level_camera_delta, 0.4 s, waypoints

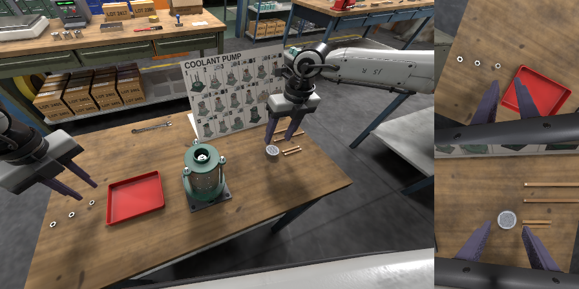R 207 422 377, 0 100 0, 98 0 21, 64. L -357 418 190, 0 100 0, 56 0 83, 31. Base. Head -7 50. Camera 516, 0 77 64, 100 0 0

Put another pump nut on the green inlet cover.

R499499500500501500500 L470543497500492500497 B500500500
